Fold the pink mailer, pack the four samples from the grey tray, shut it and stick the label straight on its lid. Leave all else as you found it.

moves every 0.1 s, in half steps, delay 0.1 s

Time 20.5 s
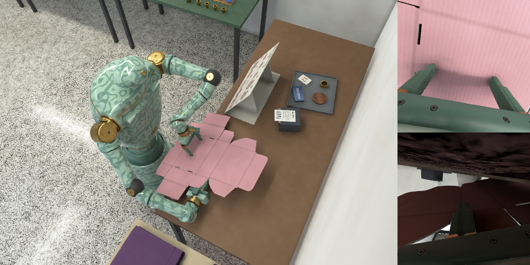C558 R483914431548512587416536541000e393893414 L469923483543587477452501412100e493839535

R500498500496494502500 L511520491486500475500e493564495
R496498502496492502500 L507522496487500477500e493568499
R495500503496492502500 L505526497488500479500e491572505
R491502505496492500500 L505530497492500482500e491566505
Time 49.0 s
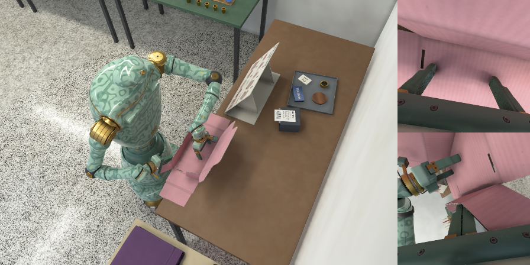C558 R433911464570540560470592474000e330908448 L479927481513599494453500412100e496857550

Re482494530
hold
R502502499500500500500
hold
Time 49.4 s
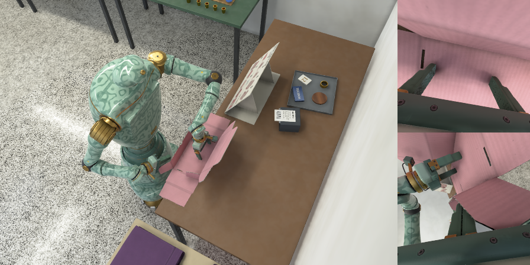C558 R431912465573534559473594479000e325907457 L479927481513599494453500412100e496857550

hold
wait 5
R472494499500484500500
R446492498500472500500
R447510490502480499500
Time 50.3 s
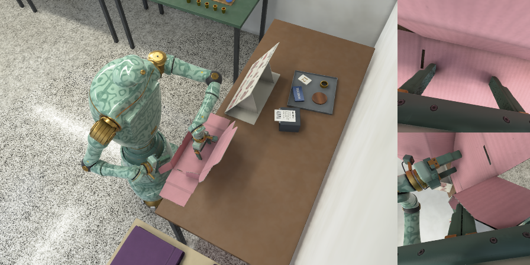C558 R429912466571534562474594478000e323906455 L479927481513599494453500412100e496857550

R461530487504496498500
R472540486504504498500e476490536
R478542485502506499500e486496537
R487546484502504499500
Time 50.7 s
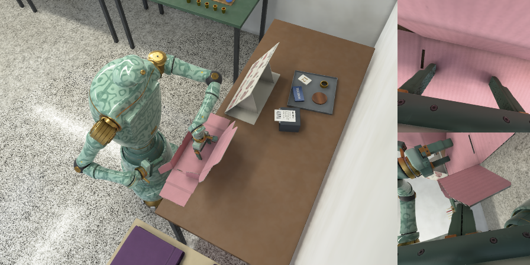C558 R420916463567532567477595477000e316901454 L479927481513599494453500412100e496857550

R496546480502504499500
R505530456496500505500
R515512432488496511500
R526504424481492520500e535500401
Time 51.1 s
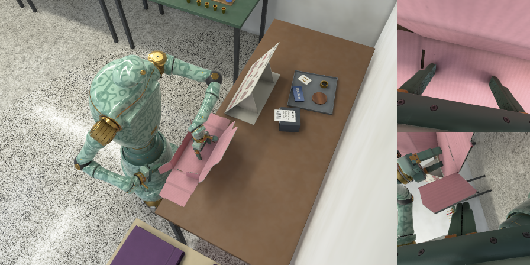C558 R418924458568532566476595478000e317901455 L479927481513599494453500412100e496857550

R539502430479490521500e550500395
R555500447480486518500e568500396
R566500459484484516500e583500406
R574498477484482513500e594502423
